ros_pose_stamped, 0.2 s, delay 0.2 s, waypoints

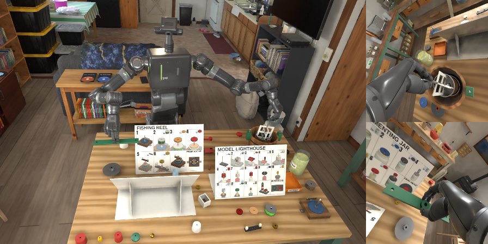R 499 -395 290, 5 -2 -100, 98 -20 5, 21, tips 15 27 124, 24 61 126, 7 64 125, -10 43 56, -22 42 51. L 480 551 296, -13 -6 -99, -89 -44 15, 0, tips 16 -40 124, 24 -52 126, 7 -55 125, -10 -41 60, -22 -40 54. Base. Camera 1568 -361 1161, -78 24 -58, 25 97 6
right_pose: {position: {x: 0.4994, y: -0.3951, z: 0.2905}, orientation: {x: 0.774, y: 0.633, z: 0.014, w: 0.023}}
right_gripper: {position: 0.0205}
right_thumb: {thumb_x: 0.0153, thumb_y: 0.0268, thumb_z: 0.1240}
right_index: {index_x: 0.0237, index_y: 0.0609, index_z: 0.1256}
right_middle: {middle_x: 0.0072, middle_y: 0.0638, middle_z: 0.1251}
right_ring: {ring_x: -0.0100, ring_y: 0.0433, ring_z: 0.0555}
right_little: {little_x: -0.0219, little_y: 0.0419, little_z: 0.0505}
left_pose: {position: {x: 0.4801, y: 0.5514, z: 0.2962}, orientation: {x: 0.846, y: -0.528, z: -0.041, w: 0.061}}
left_gripper: {position: 0.0000}
left_thumb: {thumb_x: 0.0157, thumb_y: -0.0399, thumb_z: 0.1242}
left_index: {index_x: 0.0241, index_y: -0.0515, index_z: 0.1255}
left_middle: {middle_x: 0.0066, middle_y: -0.0548, middle_z: 0.1254}
left_ring: {ring_x: -0.0097, ring_y: -0.0415, ring_z: 0.0599}
left_little: {little_x: -0.0216, little_y: -0.0402, little_z: 0.0541}
base: {forward: 0.0000, left: 0.0000, turn_left: 0.000}

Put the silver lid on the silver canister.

right_pose: {position: {x: 0.4989, y: -0.3951, z: 0.2911}, orientation: {x: 0.773, y: 0.634, z: 0.015, w: 0.020}}
right_gripper: {position: 0.0064}
right_thumb: {thumb_x: 0.0165, thumb_y: 0.0448, thumb_z: 0.1183}
right_index: {index_x: 0.0227, index_y: 0.0525, index_z: 0.1226}
right_middle: {middle_x: 0.0057, middle_y: 0.0554, middle_z: 0.1220}
right_ring: {ring_x: -0.0103, ring_y: 0.0427, ring_z: 0.0556}
right_little: {little_x: -0.0215, little_y: 0.0419, little_z: 0.0505}
left_pose: {position: {x: 0.4725, y: 0.5465, z: 0.2510}, orientation: {x: 0.848, y: -0.530, z: -0.008, w: 0.014}}
left_gripper: {position: 0.0006}
left_thumb: {thumb_x: 0.0150, thumb_y: -0.0438, thumb_z: 0.1229}
left_index: {index_x: 0.0236, index_y: -0.0499, index_z: 0.1250}
left_middle: {middle_x: 0.0064, middle_y: -0.0517, middle_z: 0.1236}
left_ring: {ring_x: -0.0098, ring_y: -0.0419, ring_z: 0.0604}
left_little: {little_x: -0.0214, little_y: -0.0402, little_z: 0.0540}
base: {forward: 0.0001, left: -0.0004, turn_left: -0.001}
